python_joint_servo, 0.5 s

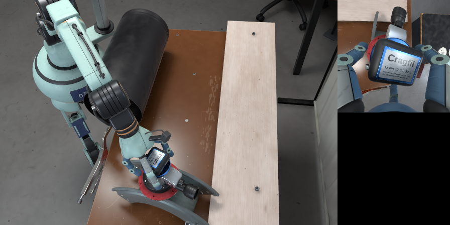R joints 6 34 62 9 52 67, 701 -42 214, 42 7 -90, 23 -97 2, 101, tips 0 -70 147, 51 30 147, -40 24 147. Torso joints 284. Camera 1111 -201 1065, -51 29 -81, 58 81 -8
arm.servo_j([0.103, 0.598, 1.083, 0.163, 0.913, 1.167])
arm.gripper.move(0.101)
arm.move_thumb(0.000, -0.070, 0.147)
arm.move_index(0.051, 0.030, 0.147)
arm.move_middle(-0.040, 0.024, 0.147)
torso.move(0.284)

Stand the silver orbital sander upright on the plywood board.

arm.gripper.move(0.063)
arm.move_thumb(0.000, -0.041, 0.148)
arm.move_index(0.036, 0.020, 0.147)
arm.move_middle(-0.031, 0.018, 0.147)
